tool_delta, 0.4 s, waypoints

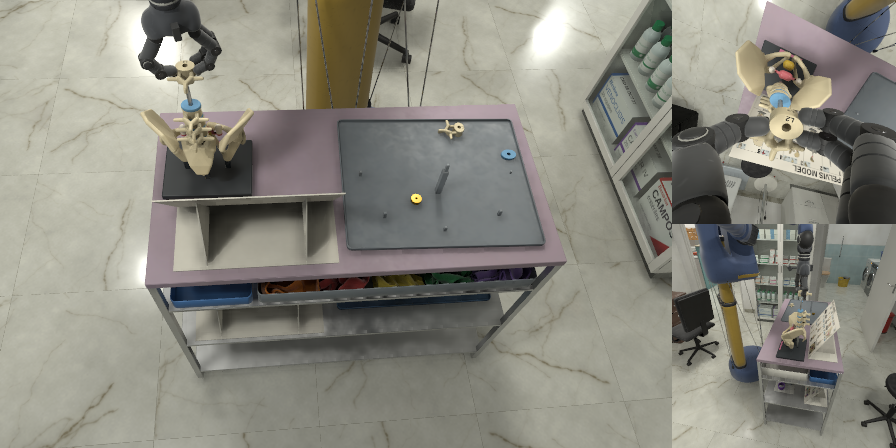R -269 880 885, 3 100 0, 92 -3 39, 31, tips 0 -27 158, 15 26 160, -15 26 160. Base. Camera 2159, 5 86 51, 100 -6 0

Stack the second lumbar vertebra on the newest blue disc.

R501492502501499508485t500505498i500495499m500495499 B500500500
